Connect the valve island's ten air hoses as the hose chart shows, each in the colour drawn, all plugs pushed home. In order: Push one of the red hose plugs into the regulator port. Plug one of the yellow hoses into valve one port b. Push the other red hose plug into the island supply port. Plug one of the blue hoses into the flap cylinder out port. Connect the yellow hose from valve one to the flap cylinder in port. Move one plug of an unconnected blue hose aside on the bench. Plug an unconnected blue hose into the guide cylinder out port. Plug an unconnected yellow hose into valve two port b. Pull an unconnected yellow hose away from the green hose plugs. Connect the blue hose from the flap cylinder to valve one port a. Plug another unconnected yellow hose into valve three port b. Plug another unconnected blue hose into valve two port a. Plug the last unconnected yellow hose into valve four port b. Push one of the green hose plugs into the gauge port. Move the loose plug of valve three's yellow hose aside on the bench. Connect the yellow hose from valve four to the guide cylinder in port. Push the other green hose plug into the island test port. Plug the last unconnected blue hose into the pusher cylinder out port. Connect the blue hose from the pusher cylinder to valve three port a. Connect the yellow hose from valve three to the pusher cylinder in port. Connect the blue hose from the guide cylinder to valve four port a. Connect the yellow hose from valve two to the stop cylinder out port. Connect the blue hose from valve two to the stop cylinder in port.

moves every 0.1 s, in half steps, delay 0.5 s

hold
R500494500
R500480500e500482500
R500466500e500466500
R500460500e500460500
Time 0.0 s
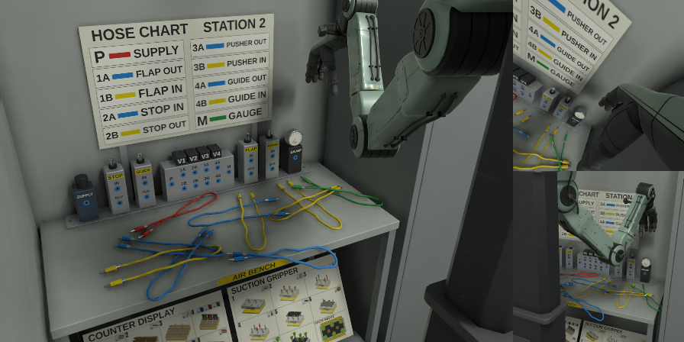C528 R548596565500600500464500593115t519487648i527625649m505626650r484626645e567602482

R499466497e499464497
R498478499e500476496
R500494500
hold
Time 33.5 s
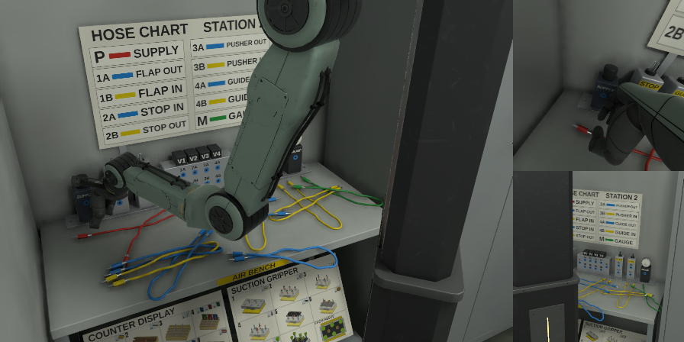C528 R386676505465593489471500596005t522539628i524574630m508552590r487548580e488619432

R497518498
R500512500
R500508500
hold
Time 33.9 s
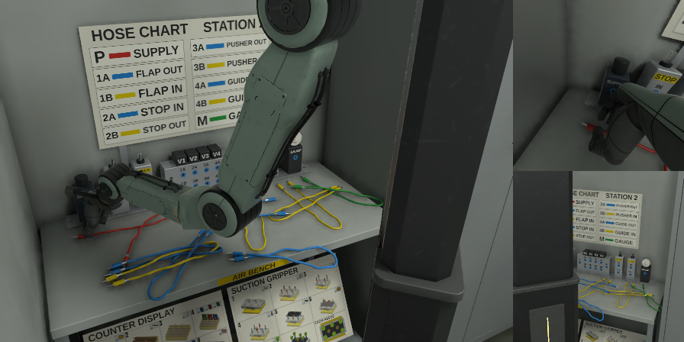C528 R381683503462592489471500596005t522539628i524574630m508552590r487548580e485617433

hold
Ri500499500
Rt501504500i501495500
hold
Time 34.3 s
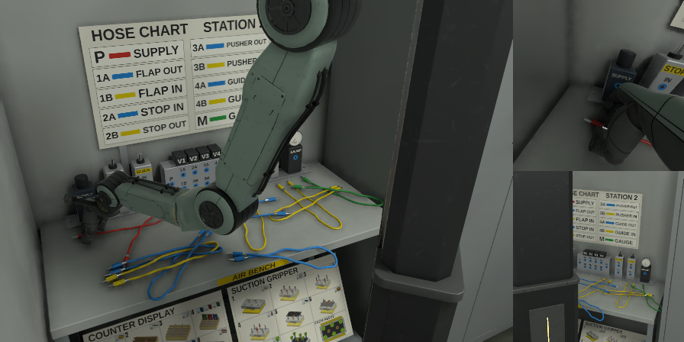C528 R381687503462592489471500596005t522539628i524574630m508552590r487548580e484617433

Rt500504500i500495500
Rt500499500i500498500
Rt501507496i502492495m500500498r500500499
Rt503517490i504483489m500500496r500500496
Rt504525484i505477483
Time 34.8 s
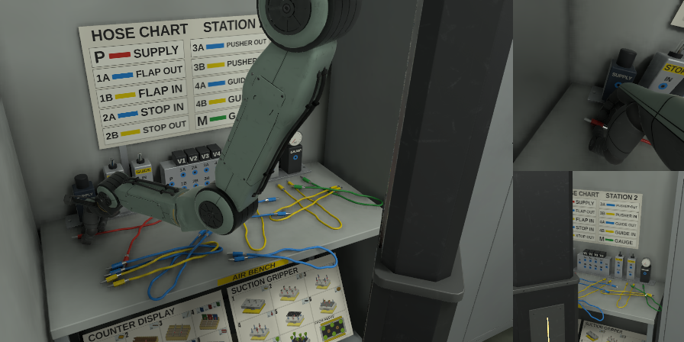C528 R380687503462592489471500596001t522541628i524571631m508552590r487548580e484617433

Rt503524486i505478485m500500496r500500496
Rt502521489i504480488m500500496r500500497
Rt502517491i504483490m500500496r500500497
Rt501513493i502487492m500500496r500501497
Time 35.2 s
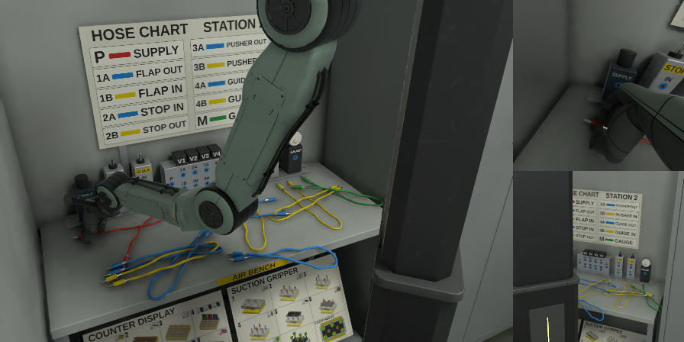C528 R380687503462592489471500596000t523543628i525568630m508552588r487548578e484617433

Rt501511494i503488493m500500496r500501497
Rm500500496r500501497
R500492500
R502482501500502500500i501488493m500501497r500501497
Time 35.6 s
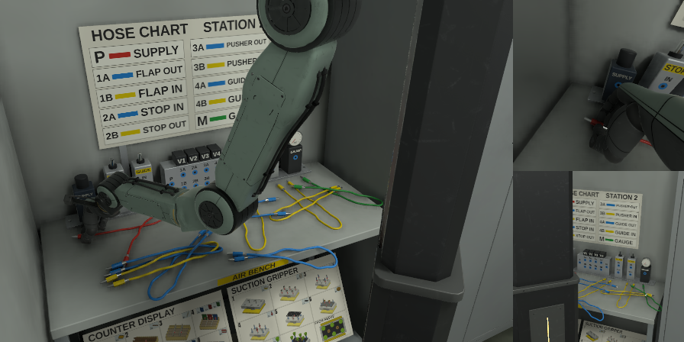C528 R380687503462592489471500596000t523543628i524568631m508552582r487548573e484617433

R504464500498512499500
R507450500495522497500
R507450500490538494500t502514492i502486491m500501500r500501499
R508460498485552494500t502517490i503483489
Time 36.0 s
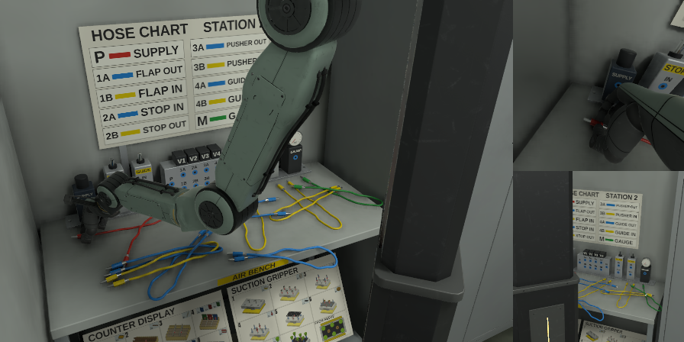C528 R380686503462592489471500596000t523543628i527568631m508552578r487550570e484617433

R505476499482560495500t503520489i504481487
R504490500482564495500t503522487i504479485
R504494500481566496500t504524485i506477483
R504496500479566500500t504525484i506476482
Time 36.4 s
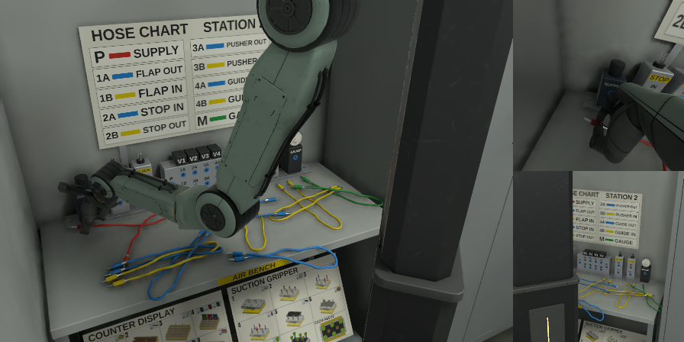C528 R382677503462592492489504599000t523543628i525568631m508553576r487551567e483617432

R504496500480564502500
R504496500482564503500
R506492501484562504500
R507488504484560507500
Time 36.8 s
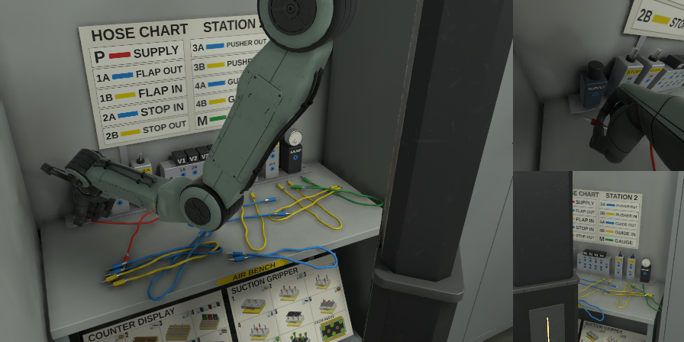C528 R383673503461592497535518592000t522544628i524568631m508554576r487551567e474613434

R506488513487546506500
R500492521491530504500
R495500520496516502500t504524485i506476483
R494504519499506502500t503520488i505480486m500501498r500501499
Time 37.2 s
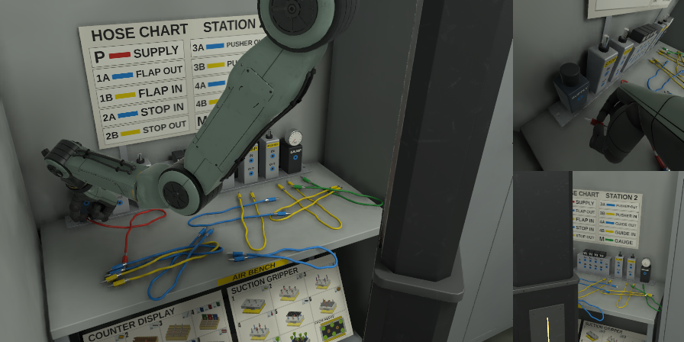C528 R384672504458590505572531562000t523544628i524568631m508554576r487551567e464607438

R495504513t502516491i504483489m500501497r499501498
Rt502512494i503487492
Rt501511494i502488492m500499500r500501500
Rr500500501
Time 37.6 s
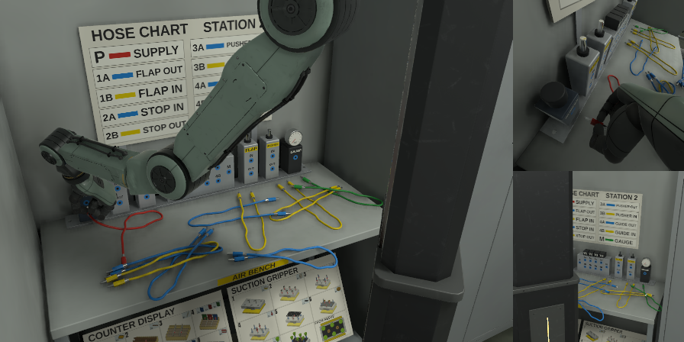C528 R384671507456589510584537540000t523544628i524568631m508554576r487551567e459602443

R500500500m500500502
hold
hold
hold
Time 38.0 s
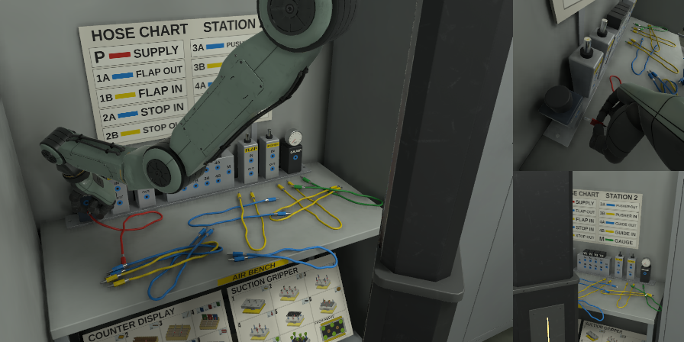C528 R384671509455589510584538539000t522543628i525568631m508555573r486552565e458600444

hold
hold
hold
hold
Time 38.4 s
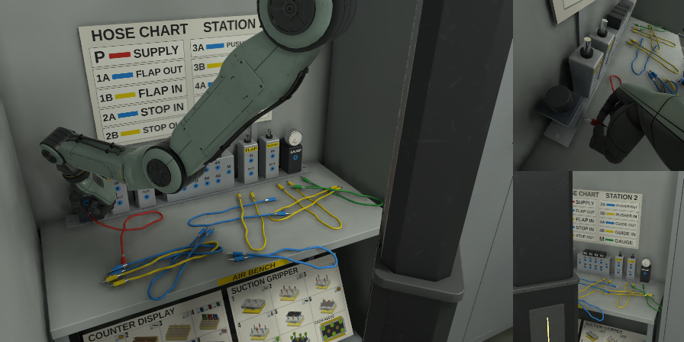C528 R384671509455589510584538539000t522543628i524568631m508555575r486552566e458600444

hold
hold
hold
hold
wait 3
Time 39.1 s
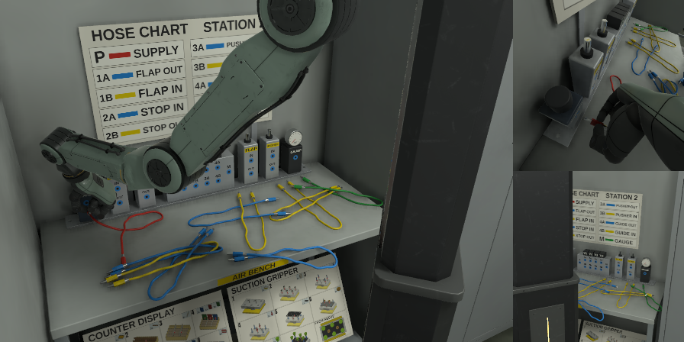C528 R384671509455589510584538539000t522543628i524568631m508555575r486552566e458600444

hold
hold
hold
hold
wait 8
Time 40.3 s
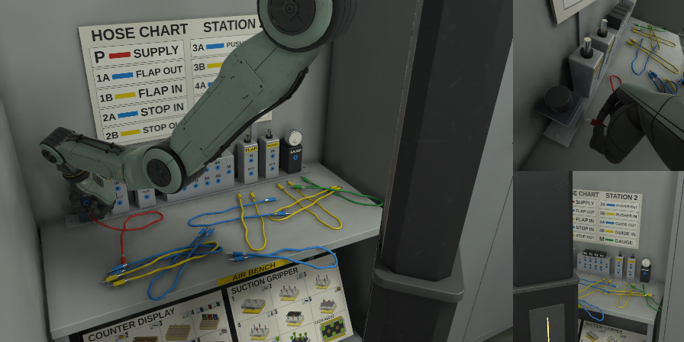C528 R384671509455589510584538539000t522543628i524568631m508555575r486552566e458600444

hold
hold
hold
hold
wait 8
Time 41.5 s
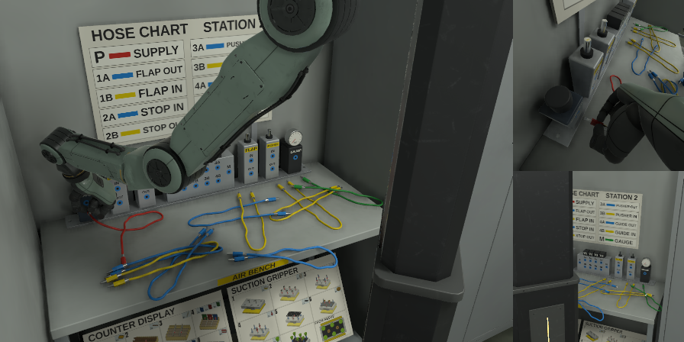C528 R384671509455589510584538539000t522543628i524568631m508555575r486552566e458600444

hold
hold
hold
hold
hold
Rt502511496i503487492r500500501
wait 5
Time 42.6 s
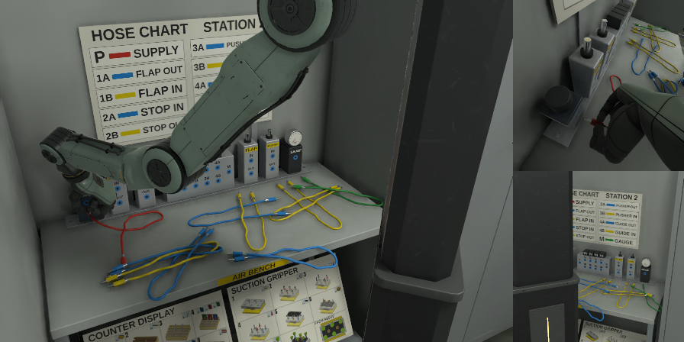C528 R384671509455589510584538539000t522543628i524568631m508555575r486552566e458600444

hold
hold
hold
hold
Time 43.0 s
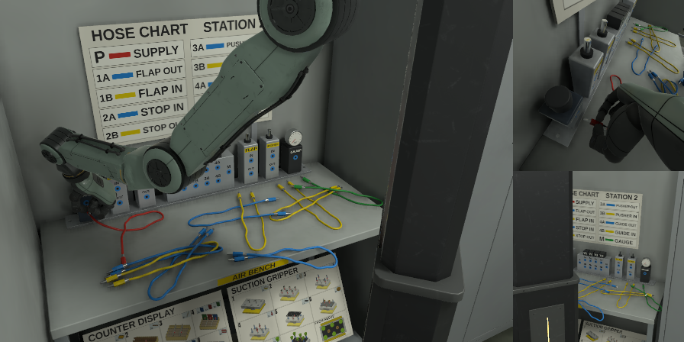C528 R384671509455589510584538539000t523543629i526568631m508555575r486552567e458600444

hold
hold
hold
hold
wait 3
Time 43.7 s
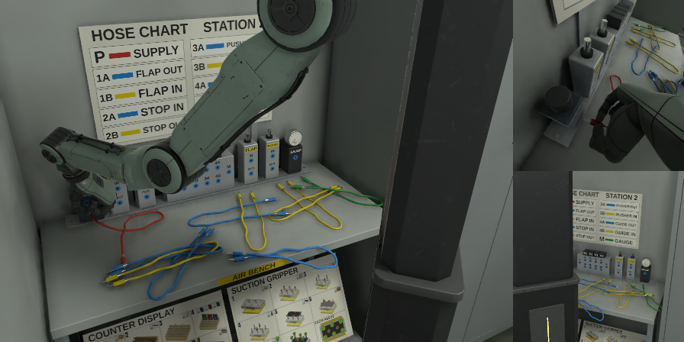C528 R384671509455589510584538539000t523543629i526568631m508555575r486552567e458600444

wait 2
R496498507498504499500
R494498515499506497500
R493498517t502512493i501486491m500499500
R495500513500502500500t502511494i501487492
R495498509
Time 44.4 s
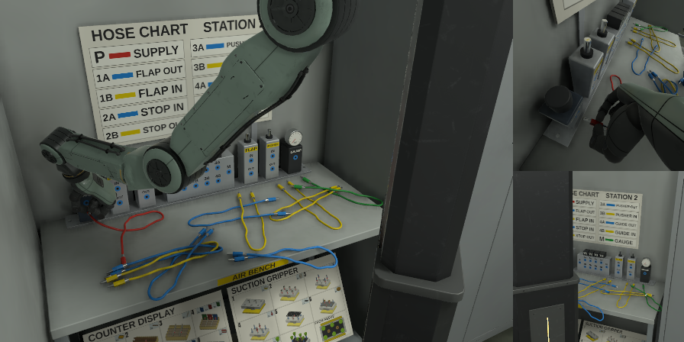C528 R384671509455589510584538539000t523543629i526568631m508555575r486552567e458600444

R496498507i503488492
R496498507
R498498508
R497496505t502512494i501486491
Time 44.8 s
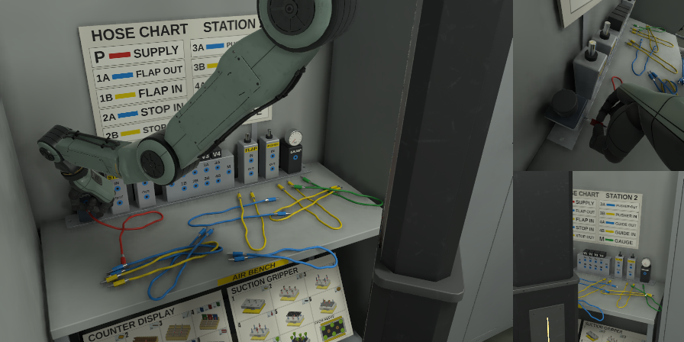C528 R382671512457589511585537536000t523543629i524568631m508554575r486552567e455596447

Rt502515492i501484489
Rt503518490i503482487
Rt504521488i504479485
Rt504523486i504477483
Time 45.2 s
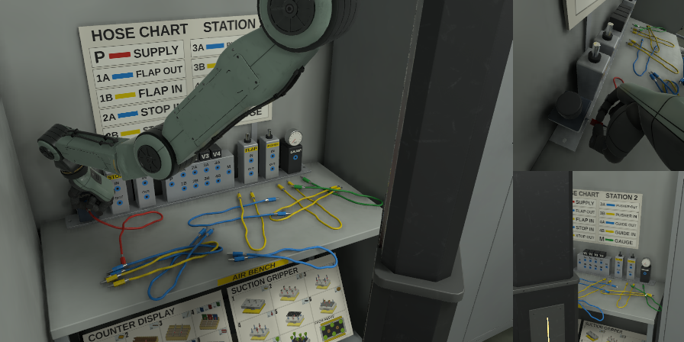C528 R382671514457589511586537536000t523543629i527568631m508554575r486552567e454595448

Rt505525484i506475481
R499500502
R496500507
R495498513
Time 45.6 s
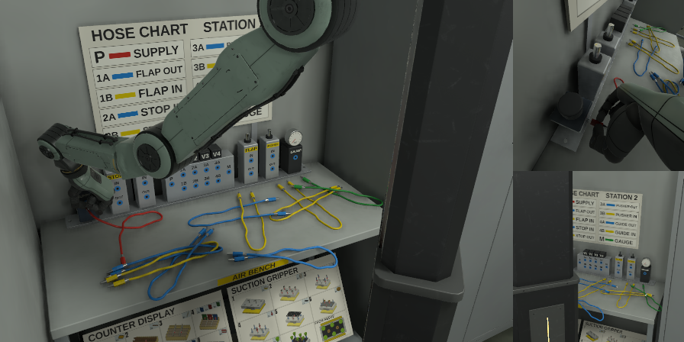C528 R381671514456589511585537536000t522543629i525568631m508554575r486552567e454594448

R490496517
R489496519
R486494520
R484494523
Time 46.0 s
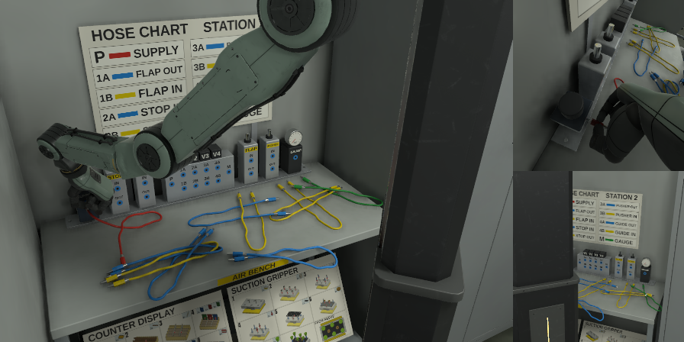C528 R381671514456589511585537536000t522544629i524568631m508554575r486552567e453594449

R482492527t505525484i506475482
R480492528
hold
hold
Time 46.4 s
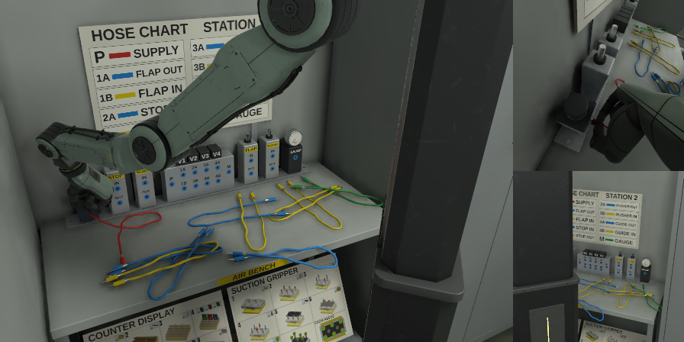C528 R380671516457590511586537536000t522544628i524568631m508554575r486552567e451591451

R493496508500500500500
R501498498t505519489i504480487
R502500497t502507496i502493496
Rt499500500i499500500
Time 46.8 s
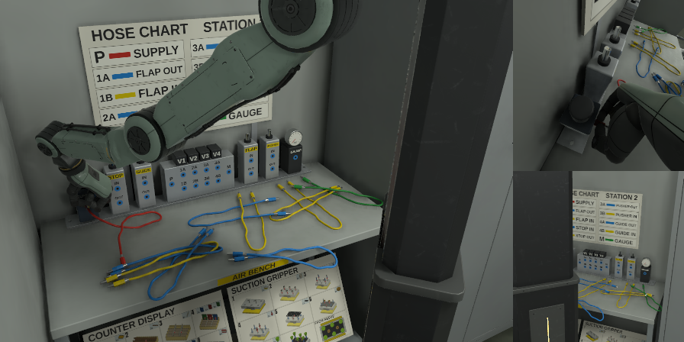C528 R379671517457590511586537536000t519545628i524569631m508554575r486552567e449587453

R499498497t499499500i499501500
Ri499501500
Rt500499500i500501500
Rt500496500i500503500
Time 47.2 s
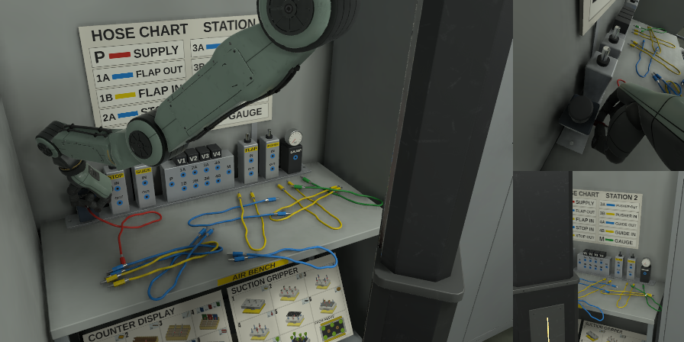C528 R380671517457590511586537535000t520544628i525569631m508554575r486552567e450590451

Rt500495500i500504500
Rt500497500
Rm500499502r500499502
Rt502500500i500500499m500499507r500497506
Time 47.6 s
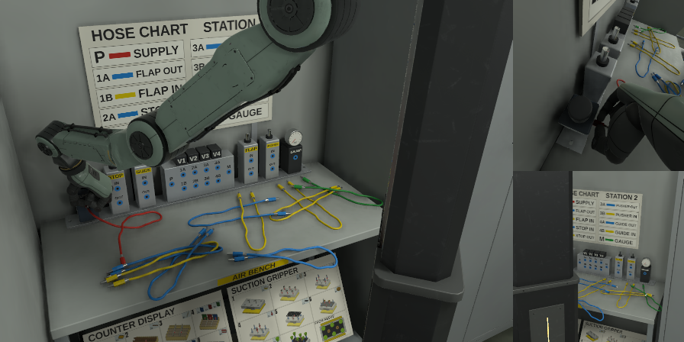C528 R380671517457590511586537536000t519544628i524571632m508554575r486552567e450590452

R503492499m500498509r501497508
R505482496501500498500t502499501m500499509r501498508
R519472488500502496500m500500507r500499506
R538468482501502494500
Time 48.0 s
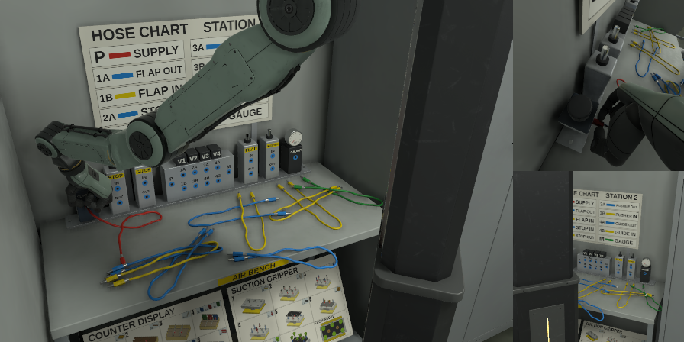C528 R379671517457590511586537536005t519540628i524575632m508553576r486552568e450590451

R564474486504500493500t501500500r500500502
R585484493505500491500m499501501
R602492510504502489500
R611498527505502487500m500500501
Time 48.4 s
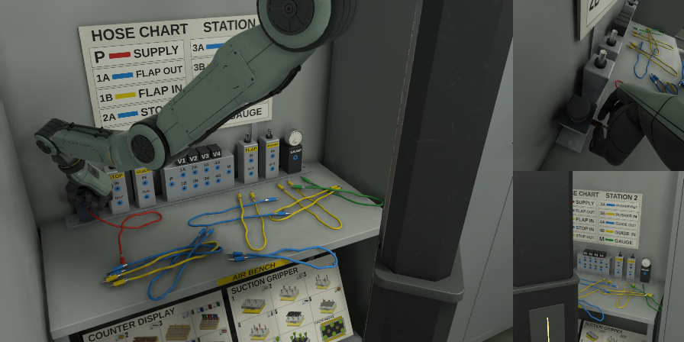C528 R381667515459590511587535535005t521539629i524574631m508552587r487549577e452593450

R614502538505502487500
R615502540505502487500
R614500542505502487500
R613500539505502487500
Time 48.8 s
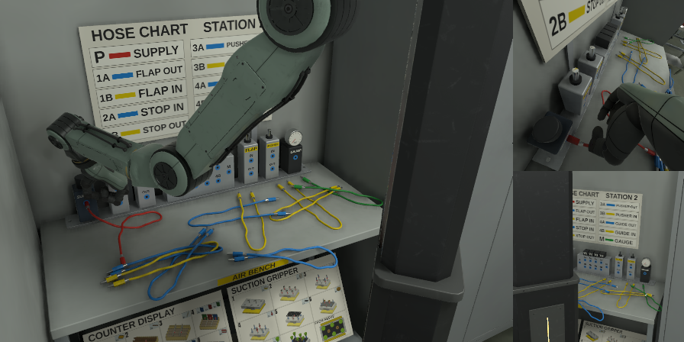C528 R399662515464592514589529536006t522539629i524574631m508553589r487548579e465605444

R613500539505502487500
R613500539505504487500
R612500541505504487500
R614500542505502487500
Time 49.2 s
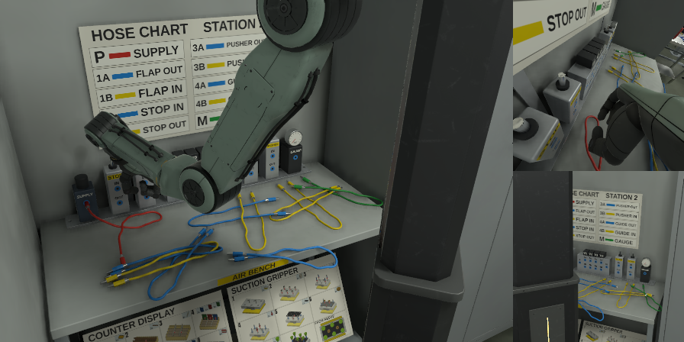C528 R424663523473595518591519536006t522539629i524574631m508552590r487549579e478612443

R614500542507502488500
R613500539507502488500
R606510535505502487500
R594520533504502489500
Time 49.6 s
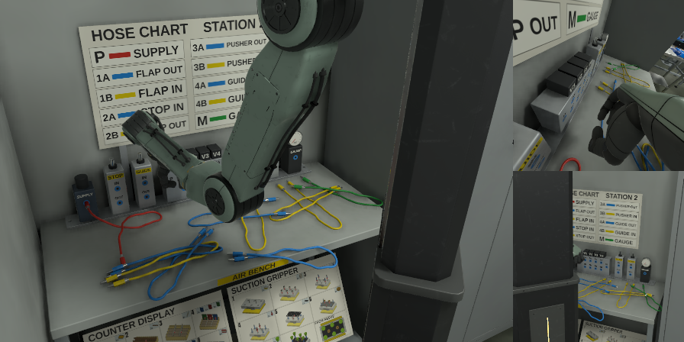C528 R450662532482596522593510535006t522539629i524574631m508552590r487549579e489617441

R576536525506502490500
R556550518505502491500
R537546512504502493500
R522534506503500495500
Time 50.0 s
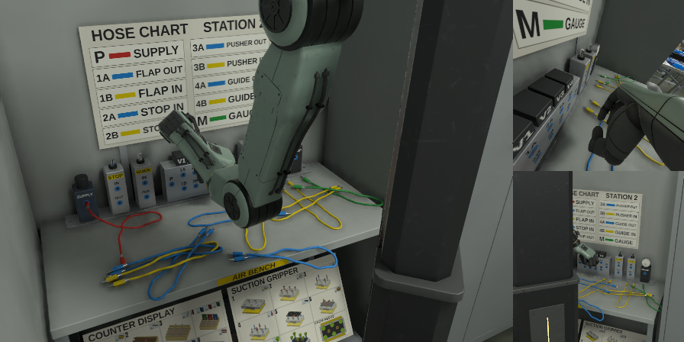C528 R475663541490596525594501534006t522539629i524574631m508552590r487549579e498619440

R511518501
hold
R500500500
hold
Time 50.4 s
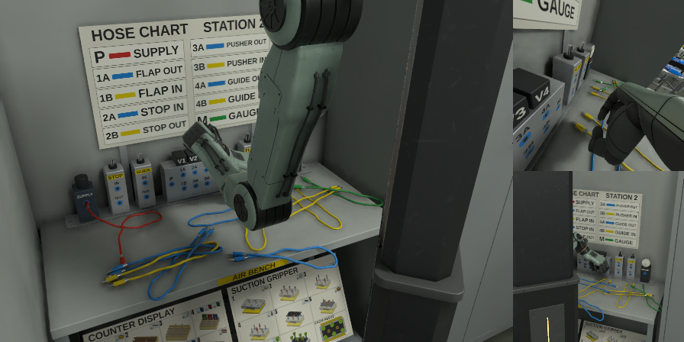C528 R489672546496596527594494533006t522539629i524574631m508552590r487549579e502620439

R499502502
R495510509499500502500
R493518517497502505500
R491528527494502506500
R488536532494500506500
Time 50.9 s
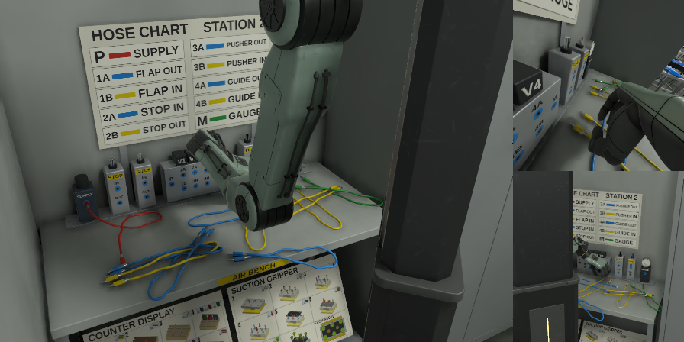C528 R490674546497596528594493533006t522539629i524574631m508552590r487549579e502620439

R491534525494500506500
R495526513
R498520503
R501514498
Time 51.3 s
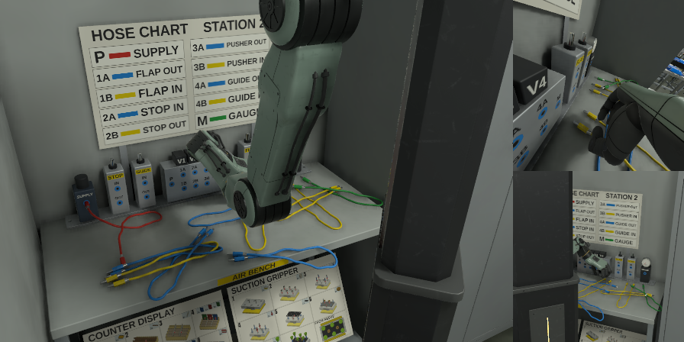C528 R489678550495596526595496532006t522539629i524574631m508552590r487549579e500618444

R500506500
hold
hold
Rt500501500i500499500
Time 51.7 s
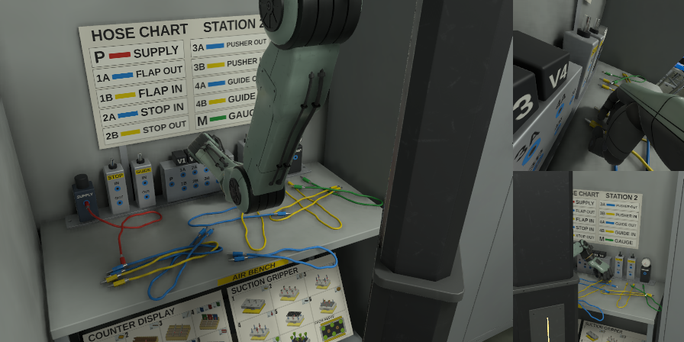C528 R487685553493597523595499532006t522539629i524574631m508552590r487549579e499616449

Rt500504500i500495500
R500502500t500504500
Rt500504500i500495500
Rt500503500i501495500
R500500500t501506496i502492496m500500498r500500499
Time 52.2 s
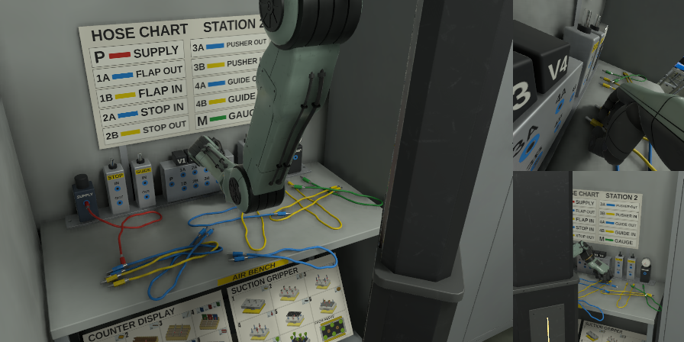C528 R487686553493597524595499532005t522539629i524574630m508552590r487549579e499616449

Rt502517490i503484490m500500496r500500497
Rt504525483i505477482r500500496
Rm500500496
Rt504526484i502476483m500500496r500500497
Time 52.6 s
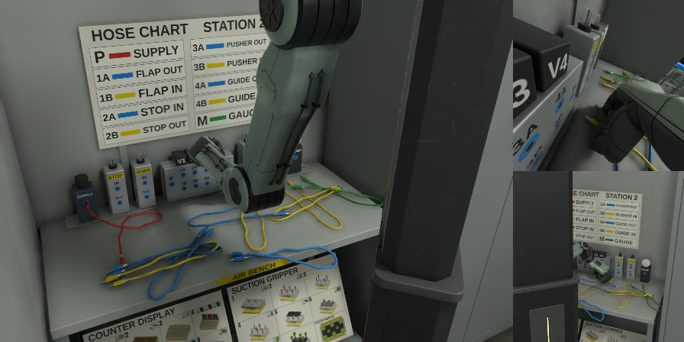C528 R487686553493597523595499532000t522542629i524569631m508552590r487549579e499616449

Rm500500496r500500497
Rt506526484i505476484m500500496r500500497
Rt505522486i504480486m500500496r500501497
Rt505518489i503483489m500500496r500501497
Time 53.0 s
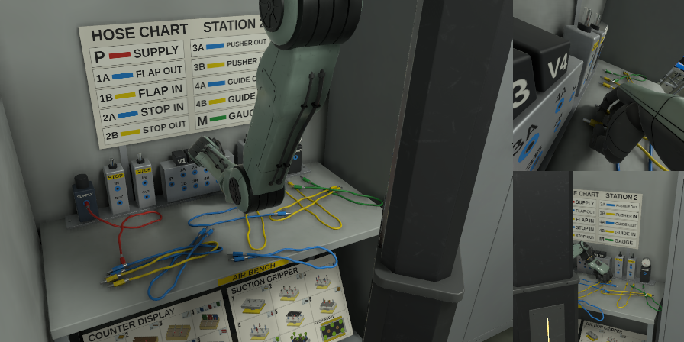C528 R487686553492597523595499532000t521544628i527568630m508552586r487549576e499616449

Rt504514492i503487492m500500497r500501497
Rt504513493i502488493m500500497r500501497
R500494500m500501498r500501497
R498482499
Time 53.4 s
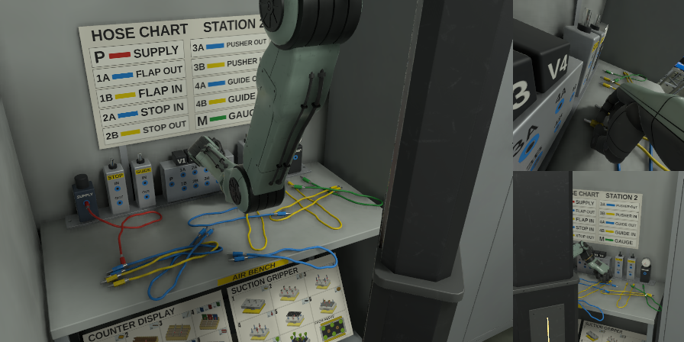C528 R487686553492597524595499532000t521544629i525567631m508552581r487549572e499616449

R489468491t503514492i502487492m500501499r500502499
R475456483500498500500t503515492m500501500
R452456470502496501500t503517491i503485491
R431464460502494501500t504519489i504483489
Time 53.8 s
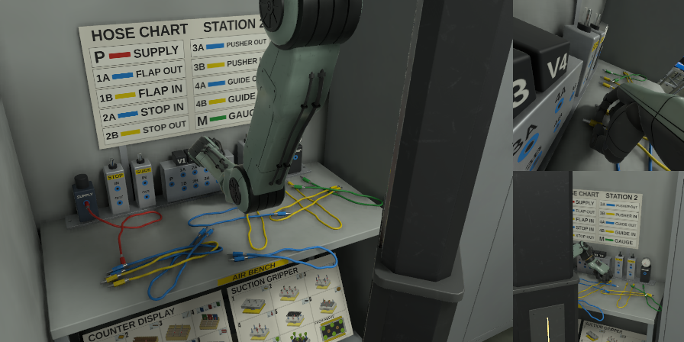C528 R487686553492597523595499532000t522543629i526567631m508553576r487550568e499616449

R412478452502492501500t504522487i504481487
R403492452502492501500t505524485i504478485r500499500
R405500457501492503500t505527483i505476483
R413504466501494503500t506528482i506476482
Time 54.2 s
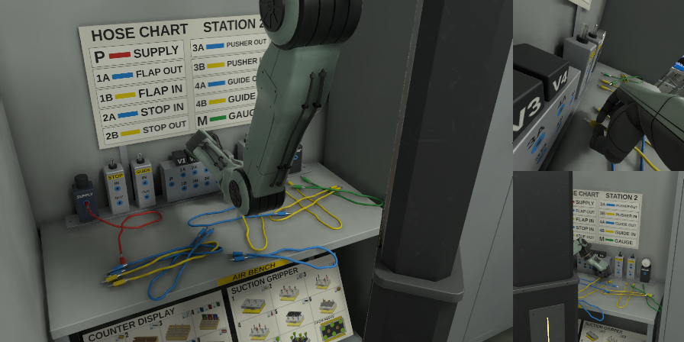C528 R483678551492597524594500533000t522543629i524567631m508554575r487552567e498617445

R435508486499496502500
R454510504499496502500t506527481
R473510515
R487508515t505525484i505478485r500501500
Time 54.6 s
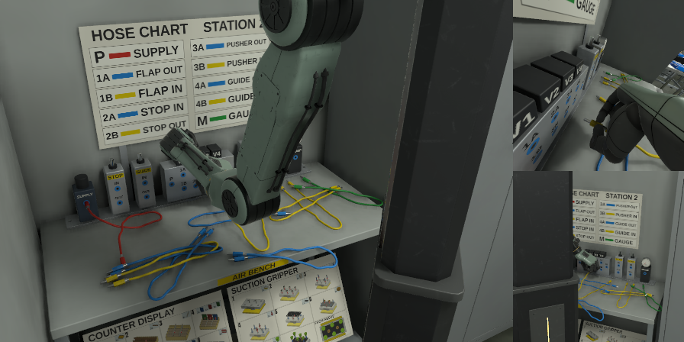C528 R464674540490596525592499538000t522543629i525567631m508554576r487552567e493618441

R495502509t504521487i504482488m500500499
R498500503t504517490i503485491m500501498r499501499
Rt503514492i502488493m500500499
hold
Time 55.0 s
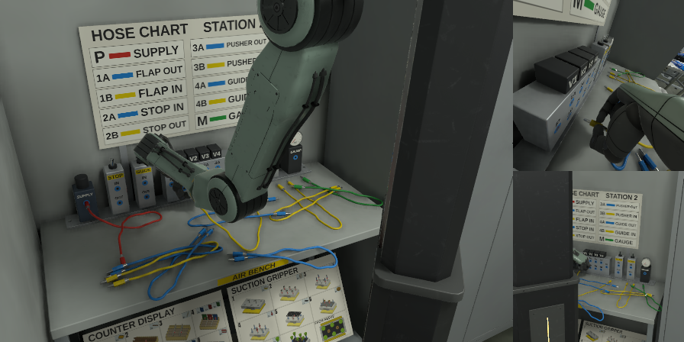C528 R451676538489596525591500541000t522543630i524567631m508554576r487551567e487615443

Rm500500501r500499501
hold
hold
hold
